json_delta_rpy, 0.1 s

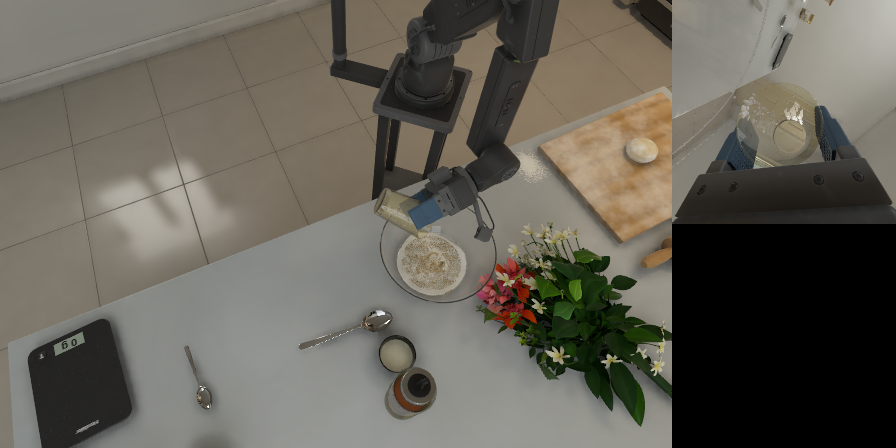R 346 77 194, 71 -66 -25, 56 31 77, 67. Camera 748 107 900, -42 -20 -89, -37 93 -3

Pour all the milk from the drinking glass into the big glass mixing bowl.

{"arm": {"position": {"x": 0.2, "y": 0.3, "z": 0.4}, "rotation": {"roll": -0.4, "pitch": -0.2, "yaw": 0.1}, "grip": 0.62}}
